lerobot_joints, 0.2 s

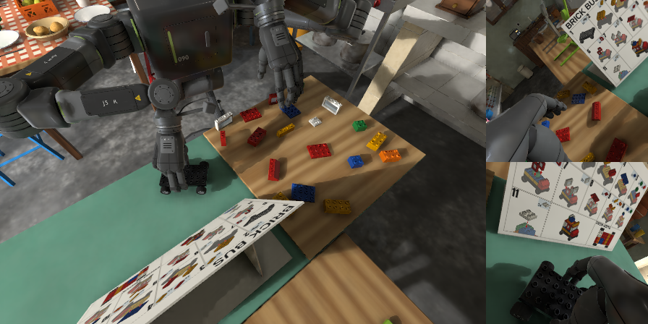R joints 104 45 -96 127 57 -97 107, 458 -178 44, 0 1 -100, 90 -44 -1, 58, tips 15 9 124, 23 82 125, 6 83 125, -10 43 56, -22 42 51. L joints 104 33 -60 122 73 -113 79, 425 101 215, 0 0 -100, -100 0 0, 96, tips 15 12 123, 21 -106 124, 4 -106 125, -13 -107 122, -28 -104 102. Torso joints 204. Base. Camera 814 -164 592, -49 23 -84, 43 90 -1
{"right_j1.pos": 103.8, "right_j2.pos": 45.3, "right_j3.pos": -96.3, "right_j4.pos": 127.1, "right_j5.pos": 57.2, "right_j6.pos": -96.8, "right_j7.pos": 107.3, "right_grip.pos": 61, "right_thumb_x.pos": 15.0, "right_thumb_y.pos": 9.2, "right_thumb_z.pos": 124.3, "right_index_x.pos": 23.4, "right_index_y.pos": 82.3, "right_index_z.pos": 125.2, "right_middle_x.pos": 5.8, "right_middle_y.pos": 82.6, "right_middle_z.pos": 124.9, "right_ring_x.pos": -10.0, "right_ring_y.pos": 43.3, "right_ring_z.pos": 55.8, "right_little_x.pos": -21.9, "right_little_y.pos": 42.0, "right_little_z.pos": 50.6, "left_j1.pos": 103.6, "left_j2.pos": 33.1, "left_j3.pos": -59.6, "left_j4.pos": 122.4, "left_j5.pos": 73.5, "left_j6.pos": -113.1, "left_j7.pos": 79.0, "left_grip.pos": 100, "left_thumb_x.pos": 15.0, "left_thumb_y.pos": 12.0, "left_thumb_z.pos": 123.1, "left_index_x.pos": 21.1, "left_index_y.pos": -105.6, "left_index_z.pos": 124.2, "left_middle_x.pos": 4.0, "left_middle_y.pos": -106.2, "left_middle_z.pos": 125.3, "left_ring_x.pos": -12.6, "left_ring_y.pos": -106.9, "left_ring_z.pos": 121.5, "left_little_x.pos": -28.1, "left_little_y.pos": -104.4, "left_little_z.pos": 102.2, "t1.pos": 204.1, "forward.pos": 0.0, "left.pos": 0.0, "turn_left.pos": 0.0}

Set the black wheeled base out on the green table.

{"right_j1.pos": 103.6, "right_j2.pos": 45.2, "right_j3.pos": -96.5, "right_j4.pos": 127.1, "right_j5.pos": 56.8, "right_j6.pos": -96.9, "right_j7.pos": 107.7, "right_grip.pos": 45, "right_thumb_x.pos": 16.0, "right_thumb_y.pos": 30.1, "right_thumb_z.pos": 121.7, "right_index_x.pos": 22.6, "right_index_y.pos": 71.1, "right_index_z.pos": 124.4, "right_middle_x.pos": 5.6, "right_middle_y.pos": 72.5, "right_middle_z.pos": 123.3, "right_ring_x.pos": -10.1, "right_ring_y.pos": 43.5, "right_ring_z.pos": 55.7, "right_little_x.pos": -21.2, "right_little_y.pos": 41.2, "right_little_z.pos": 51.3, "left_j1.pos": 103.6, "left_j2.pos": 33.1, "left_j3.pos": -59.6, "left_j4.pos": 122.4, "left_j5.pos": 73.5, "left_j6.pos": -113.1, "left_j7.pos": 79.0, "left_grip.pos": 100, "left_thumb_x.pos": 15.0, "left_thumb_y.pos": 12.0, "left_thumb_z.pos": 123.1, "left_index_x.pos": 21.1, "left_index_y.pos": -105.6, "left_index_z.pos": 124.2, "left_middle_x.pos": 4.0, "left_middle_y.pos": -106.2, "left_middle_z.pos": 125.3, "left_ring_x.pos": -12.6, "left_ring_y.pos": -106.9, "left_ring_z.pos": 121.5, "left_little_x.pos": -28.1, "left_little_y.pos": -104.4, "left_little_z.pos": 102.2, "t1.pos": 204.1, "forward.pos": -0.1, "left.pos": -0.2, "turn_left.pos": 0.0}
